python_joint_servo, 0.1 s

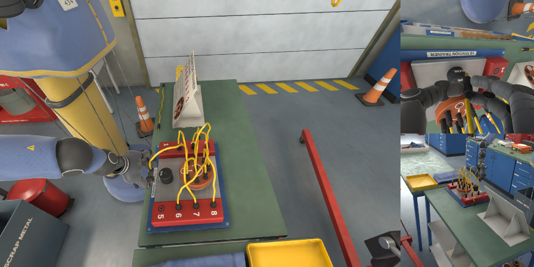R joints 79 86 -113 120 -37 2 13, 517 -432 135, 19 47 -86, -28 87 41, 7, tips 0 -16 158, 15 14 161, -15 11 159. Torso joints 935. Base. Camera 793 -788 808, -13 65 -75, 98 18 -1
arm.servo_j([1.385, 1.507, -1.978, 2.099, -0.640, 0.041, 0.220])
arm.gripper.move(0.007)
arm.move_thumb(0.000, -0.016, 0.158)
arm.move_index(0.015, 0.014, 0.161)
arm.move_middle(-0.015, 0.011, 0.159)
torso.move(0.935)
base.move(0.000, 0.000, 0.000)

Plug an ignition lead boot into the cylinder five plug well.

arm.servo_j([1.381, 1.521, -1.954, 1.999, -0.657, 0.139, -0.179])
arm.gripper.move(0.000)
arm.move_thumb(0.000, 0.000, 0.148)
arm.move_index(0.015, -0.003, 0.150)
arm.move_middle(-0.015, 0.000, 0.154)
